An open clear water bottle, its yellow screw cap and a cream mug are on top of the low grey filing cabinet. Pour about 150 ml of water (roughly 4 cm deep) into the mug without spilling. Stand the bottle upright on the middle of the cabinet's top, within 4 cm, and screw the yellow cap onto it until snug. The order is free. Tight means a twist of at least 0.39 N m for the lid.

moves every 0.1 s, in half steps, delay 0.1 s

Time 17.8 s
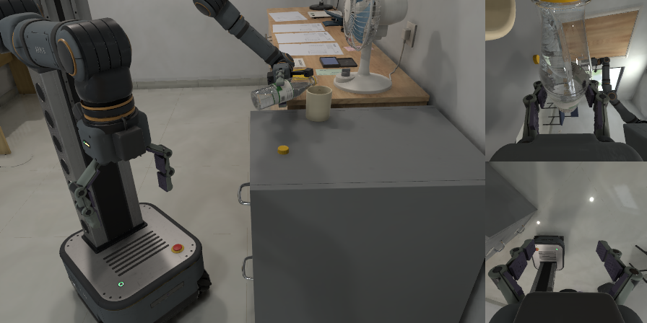C531 R457584363500600500428500431106e400528422 L526603519489505401490401496057e475543569

L496478500493500514500
hold
hold
hold
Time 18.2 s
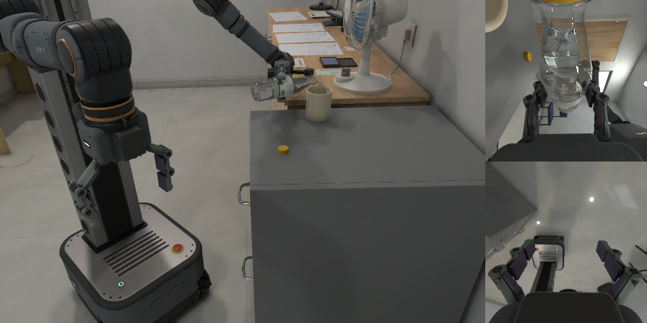C531 R457584363500600500428500431106e400528422 L526600519489500401500400500057e475543570

L498496500
hold
hold
hold
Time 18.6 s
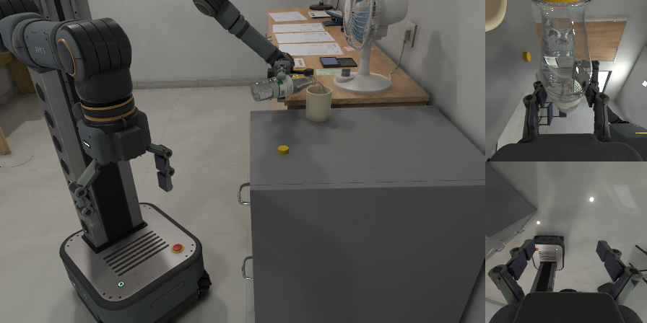C531 R457584363500600500428500431106e400528422 L526600519489500401500400500057e475543570

hold
hold
hold
hold
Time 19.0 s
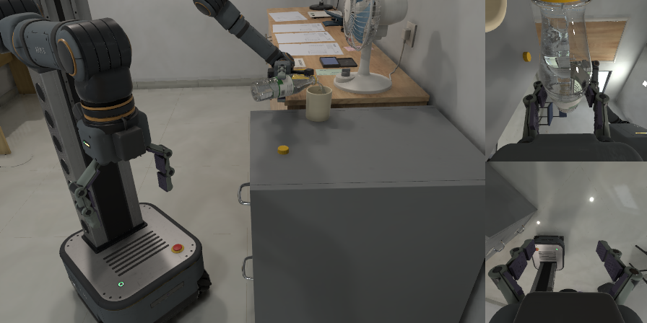C531 R457584363500600500428500431106e400528422 L526600519489500401500400500057e475543569

hold
hold
hold
hold
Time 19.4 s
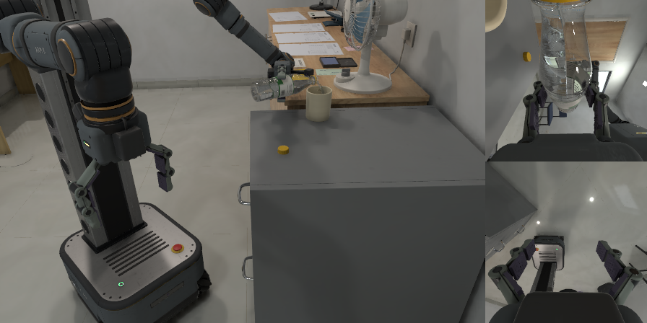C531 R457584363500600500428500431106e400528422 L526600519489500401500400500057e475543569

hold
hold
hold
hold
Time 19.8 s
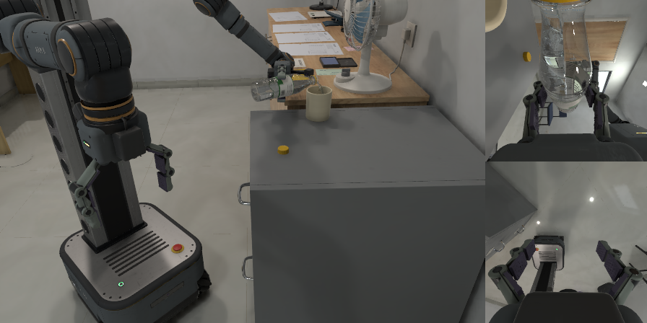C531 R457584363500600500428500431106e400528422 L526600519489500401500400500057e475543570

hold
L496498500502500496500
L496510500505500488500
L496522500509500478500
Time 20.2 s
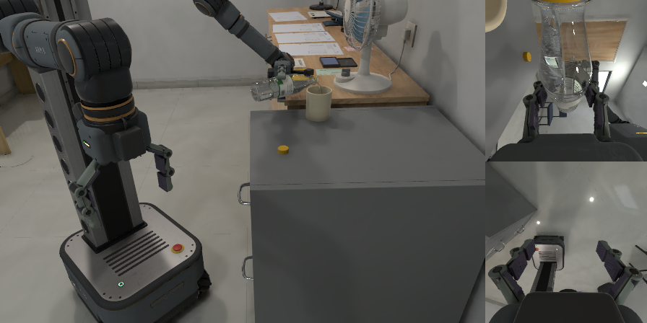C531 R457584363500600500428500431106e400528422 L526600519489500401500400500057e475543570

L498536500514500467500
L500544500518500459500
L498542500518500459500
L498532500518500463500
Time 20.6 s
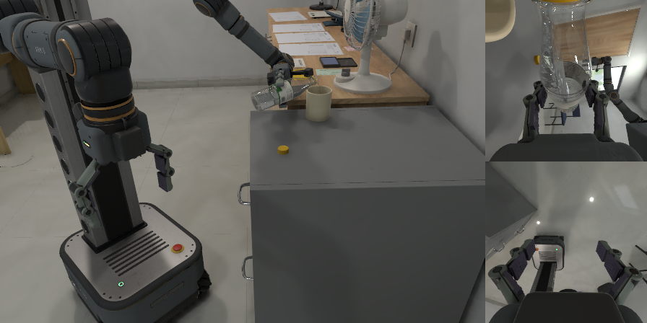C531 R457584363500600500428500431106e400528422 L526605519489507401486401494057e475543569

L496516502514500473500
L496500502509500480500
L494494500
hold
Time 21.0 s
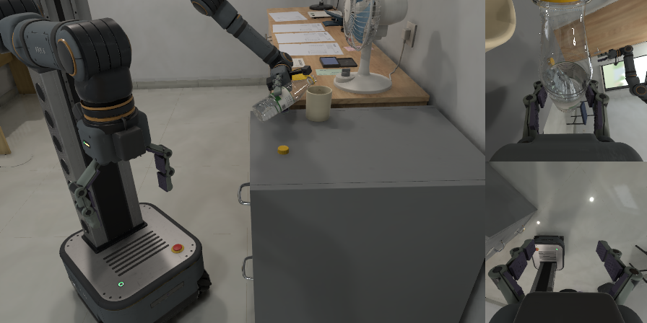C531 R457584363500600500428500431106e400528422 L526610519492520402465408484057e472542573

hold
hold
hold
hold
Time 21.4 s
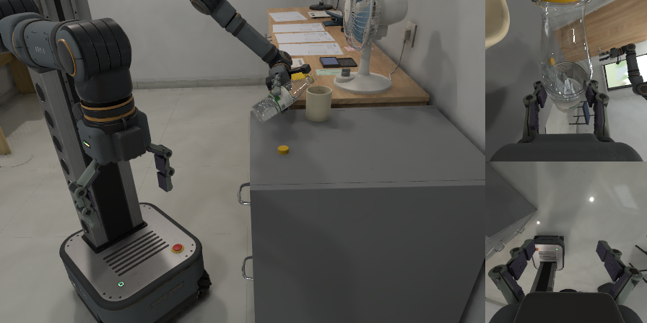C531 R457584363500600500428500431106e400528422 L526610519492520402463408484057e471542575

hold
hold
hold
hold
